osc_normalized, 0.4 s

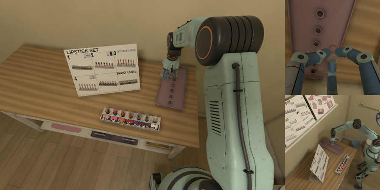R 590 21 128, 1 -1 -100, 58 82 0, 15, tips 0 -13 145, 14 7 145, -16 8 146. Base. Head -3 56. Camera 41 206 746, 56 -3 -83, -5 -100 0

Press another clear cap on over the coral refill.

[-0.386, 0.306, 0.053, 0.007, -0.007, -0.074, 1.00, 0.000, 0.000, 0.000, 0.000, 0.000, 0.000, 0.000, 0.000, 0.000, 0.000, 0.000, 0.000, 0.000, 0.000]
